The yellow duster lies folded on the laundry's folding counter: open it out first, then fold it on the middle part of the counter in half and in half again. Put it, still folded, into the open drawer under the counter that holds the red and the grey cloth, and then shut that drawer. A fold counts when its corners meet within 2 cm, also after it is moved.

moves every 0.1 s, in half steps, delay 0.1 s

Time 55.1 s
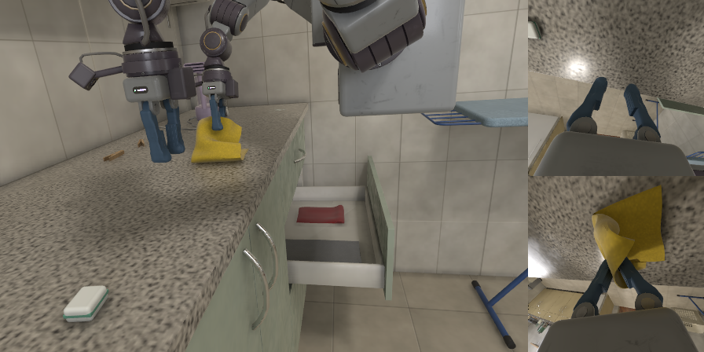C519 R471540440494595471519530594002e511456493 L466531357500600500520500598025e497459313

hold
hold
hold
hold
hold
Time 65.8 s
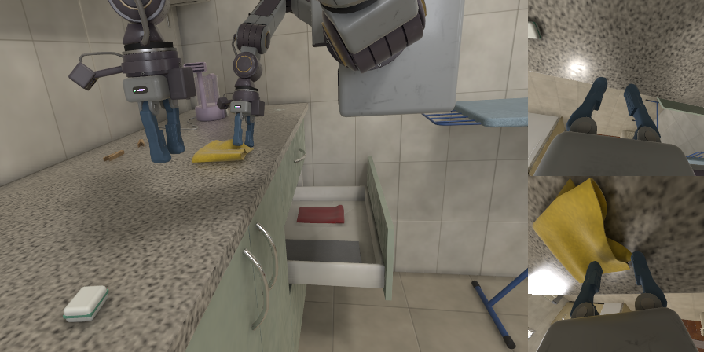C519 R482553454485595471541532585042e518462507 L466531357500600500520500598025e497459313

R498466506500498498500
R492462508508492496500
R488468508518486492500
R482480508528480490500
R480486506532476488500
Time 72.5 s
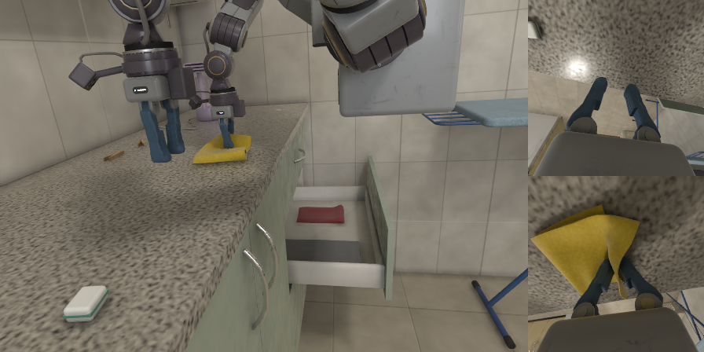C519 R474548450500600501520499598003e506455481 L466531357500600500520500598025e497459313

R494414488e536462504
R496406494
R498400502
R500394512
R504392522
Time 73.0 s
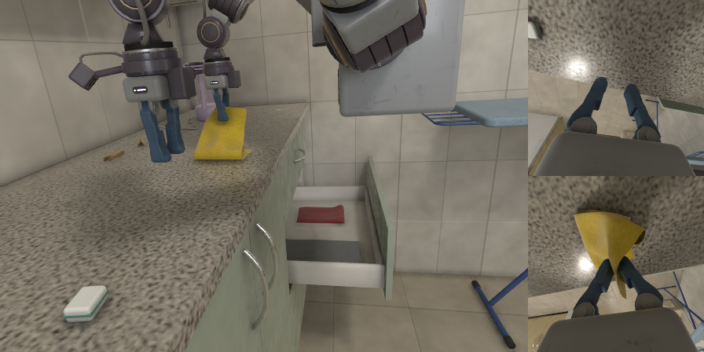C519 R474529450500600500520500598003e515447482 L466531357500600500520500598025e497459313

R506392532
R507400548
R511408562
R513422578
R517434590
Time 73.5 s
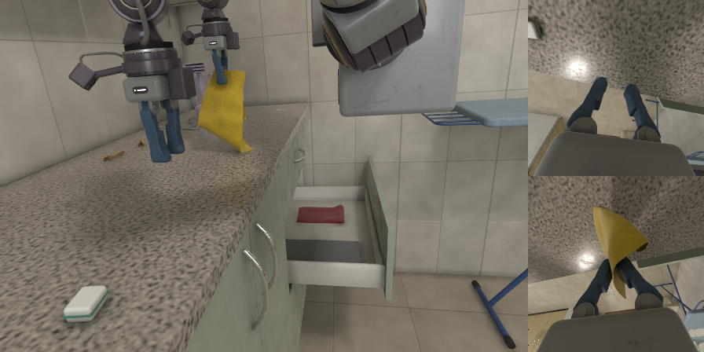C519 R475511461500600500520500598003e527440485 L466531357500600500520500598025e497459313

R519444598500500500500
R519450602
R519454604
R519456600
R517462586
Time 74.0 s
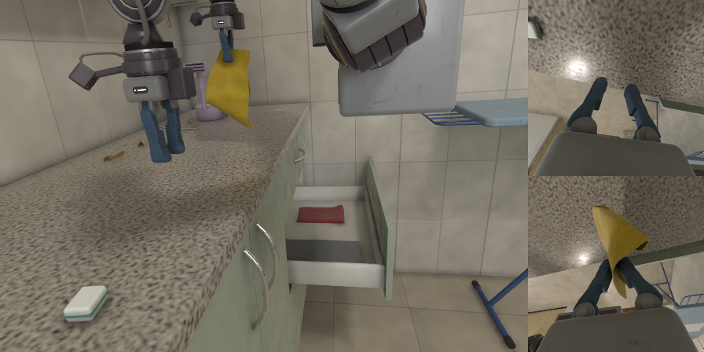C519 R478502478500600500520500598003e538437488 L466531357500600500520500598025e497459313

R513470568
R509482544
hold
R502496510
hold
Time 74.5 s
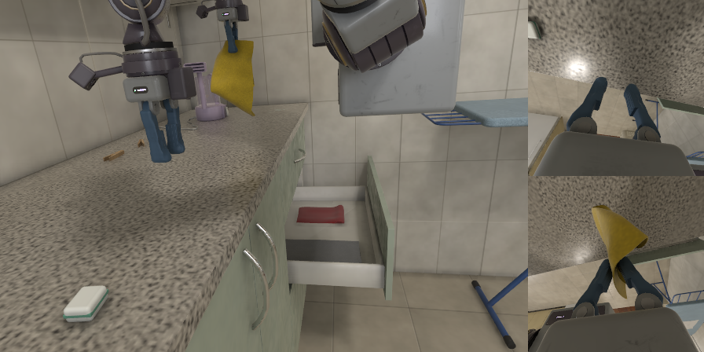C519 R480498487500600500520500598003e541436488 L466531357500600500520500598025e497459313

hold
R500500502
hold
hold
hold
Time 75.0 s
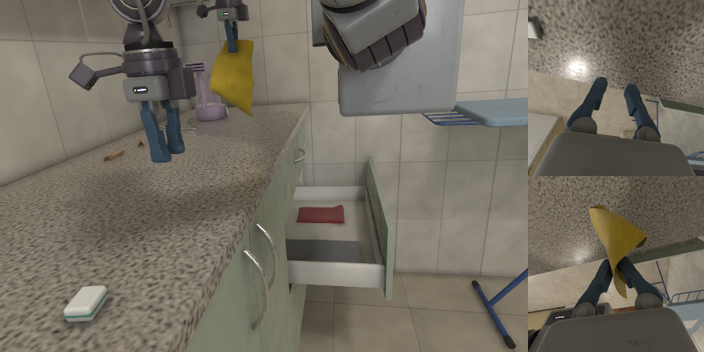C519 R480498487500600500520500598003e541436488 L466531357500600500520500598025e497459313

hold
hold
hold
hold
hold
